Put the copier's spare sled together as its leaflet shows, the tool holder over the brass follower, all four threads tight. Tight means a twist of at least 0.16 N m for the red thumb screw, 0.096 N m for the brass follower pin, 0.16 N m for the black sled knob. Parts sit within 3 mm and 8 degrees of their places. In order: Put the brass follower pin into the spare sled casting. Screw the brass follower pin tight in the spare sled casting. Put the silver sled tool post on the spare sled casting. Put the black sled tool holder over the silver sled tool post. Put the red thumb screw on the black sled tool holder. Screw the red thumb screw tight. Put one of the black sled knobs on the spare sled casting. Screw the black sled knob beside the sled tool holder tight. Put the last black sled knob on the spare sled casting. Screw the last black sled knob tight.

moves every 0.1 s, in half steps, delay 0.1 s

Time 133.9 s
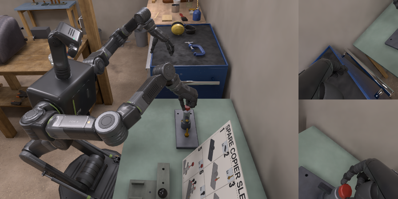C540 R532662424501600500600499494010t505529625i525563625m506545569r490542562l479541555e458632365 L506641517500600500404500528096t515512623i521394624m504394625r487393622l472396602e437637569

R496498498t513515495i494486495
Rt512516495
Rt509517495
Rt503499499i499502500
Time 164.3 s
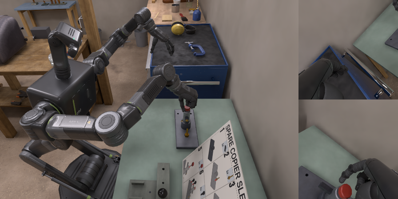C540 R532663424501600500600499494006t499532624i532560625m506545569r490542562l479541555e458632364 L506640517500600500404500528096t515512623i521394624m504394625r487393622l472396602e437637569

Rt513510499i493489496
Rt513509499i493490496
Rt514509498i493490496
Rt514510497i492490495
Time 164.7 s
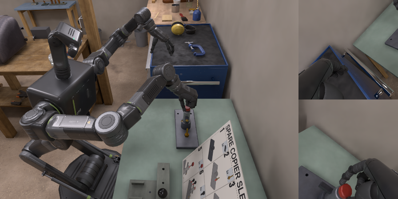C540 R532663424501600500600499494006t502531624i529560625m506545569r490542562l479541555e458632364 L506640517500600500404500528096t515512623i521394624m504394625r487393622l472396602e437637569

Rt514512496i492489495
Rt514513496i493488495
Rt513515495i494487495
Rt511516495i495486495
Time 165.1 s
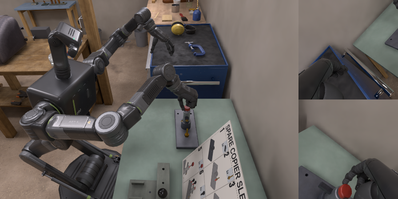C540 R533663424501600500600499494013t510527624i521564625m506545569r490542562l479541555e458632364 L506641517500600500404500528096t515512623i521394624m504394625r487393622l472396602e437637569

Rt509517495
Rt503500499i498502500
Rt501497499i499505500
Rt501496499i499505500
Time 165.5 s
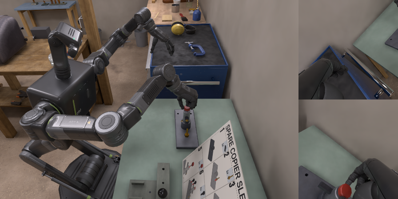C540 R532663424501600500600499494015t516525624i515567625m506545569r490542562l479541555e458632364 L506640517500600500404500528096t515512623i521394624m504394625r487393622l472396602e437637569

Rt496497500i503503500
Rt489500500i511500500
Rt483505500i516495500
Rt484508500i515492500
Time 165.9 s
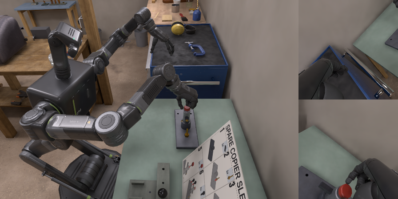C540 R532663424501600500600499494020t509523624i522570625m506545569r490542562l479541555e458632364 L506640517500600500404500528096t515512623i521394624m504394625r487393622l472396602e437637569

Rt492510500i507491499
Rt503512500i498488498
Rt510515499i492485497
Rt514510500
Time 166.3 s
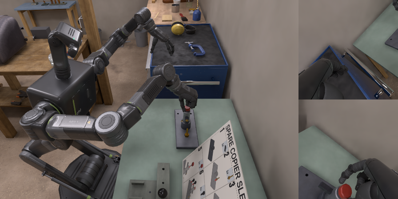C540 R532663424501600500600499494004t499533624i531559624m506545569r490542562l479541555e458632364 L506640517500600500404500528096t515512623i521394624m504394625r487393622l472396602e437637569

Rt513509499
Rt513509498i493490495
Rt513510497i492490495
Rt514511497i492490495
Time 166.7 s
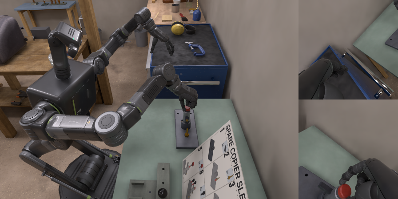C540 R533663424501600500600499494007t503531624i529560625m506545569r490542562l479541555e458632364 L506640517500600500404500528096t515512623i521394624m504394625r487393622l472396602e437637569

Rt514513496i492489495
Rt514514495i493488495
Rt514515495i494487495
R496498498
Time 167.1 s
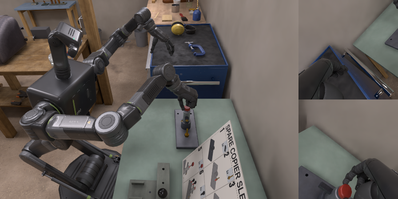C540 R533663424501600500600499494013t511527624i519565625m506545569r490542562l479541555e458632364 L506641517500600500404500528096t515512623i521394624m504394625r487393622l472396602e437637569

Rt505500500i497501500
Rt502498499i498503500
Rt501496499i498505500
R498498499t499497500i501503500
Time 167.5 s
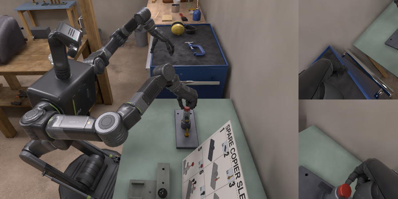C540 R532663424501600500600499494017t516525624i515568625m506545569r490542562l479541555e458632364 L506640517500600500404500528096t515512623i521394624m504394625r487393622l472396602e437637569

Rt492499500i508501500
Rt485503500i515497500
Rt482508500i516493500
Rt488509500i510492500
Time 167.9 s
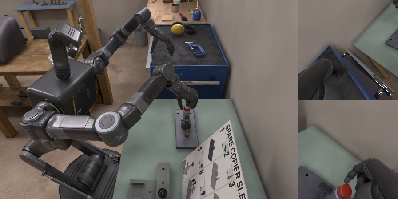C540 R532663424501600500600499494018t506524624i526569626m506545569r490542562l479541555e458632364 L506640517500600500404500528096t515512623i521394624m504394625r487393622l472396602e437637569

Rt499511500i501490499
Rt509514499i494486497
Rt512514498i492485495
Rt513509499i493489496
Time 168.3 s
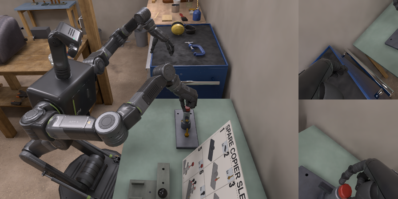C540 R532663424501600500600499494003t500534624i531559625m506545569r490542562l479541555e458632364 L506640517500600500404500528096t515512623i521394624m504394625r487393622l472396602e437637569

Ri493490496
Rt514509498i493490495
Rt514510497i493489495
Rt514512496i492489495
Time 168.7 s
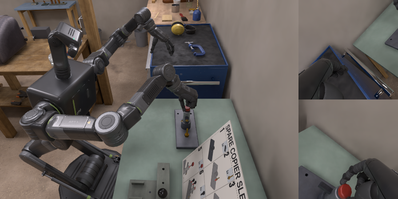C540 R533663424501600500600499494007t503531624i528561625m506545569r490542562l479541555e458632364 L506640517500600500404500528096t515512623i521394624m504394625r487393622l472396602e437637569

Rt514513495i492488495
Rt513514495i493487495
Rt512516495
Rt510517495i498485496
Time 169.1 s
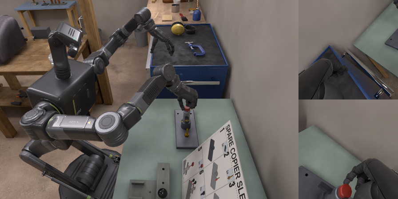C540 R533663424501600500600499494014t512526624i518565625m506545569r490542562l479541555e458632364 L506640517500600500404500528096t515512623i521394624m504394625r487393622l472396602e437637569

Rt504500500i498502500
Rt503496500i499505500
Rt501496500i500505500
Rt495498500i505503500
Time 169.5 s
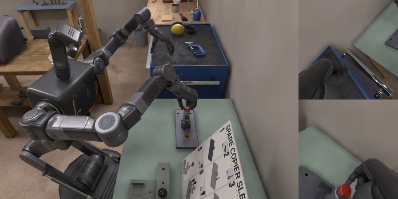C540 R532663424501600500600499494018t517524624i515569625m506545569r490542562l479541555e458632364 L506640517500600500404500528096t515512623i521394624m504394625r487393622l472396602e437637569

Rt487501500i512499500
Rt482506500i516494500
Rt485508500i514492500
Rt495510499i505491499
